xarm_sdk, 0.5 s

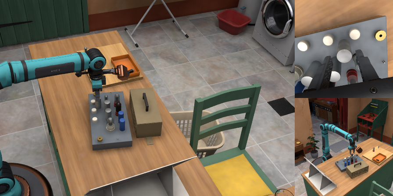R 616 -78 132, 0 0 -100, 45 89 0, 44. Base. Camera -6 -1228 1312, 47 57 -67, 80 -60 5
arm.set_servo_cartesian([616.3, -77.6, 132.0, -180.0, 0.2, 153.2])
arm.set_gripper_position(342)
base.move(0.0, 0.0, 0.0)

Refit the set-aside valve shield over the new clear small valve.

arm.set_servo_cartesian([618.7, -77.2, 101.1, -180.0, 0.2, 153.2])
base.move(0.1, 0.1, 0.0)
